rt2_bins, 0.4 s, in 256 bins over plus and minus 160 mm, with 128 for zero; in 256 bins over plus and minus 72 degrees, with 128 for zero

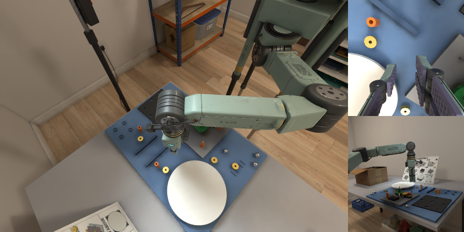R 758 -27 110, -1 0 -100, -82 -57 1, 28. Base. Camera 894 138 666, -34 -40 -85, -71 70 -4

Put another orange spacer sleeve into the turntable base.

0 186 113 106 128 129 125 196 128 128 128
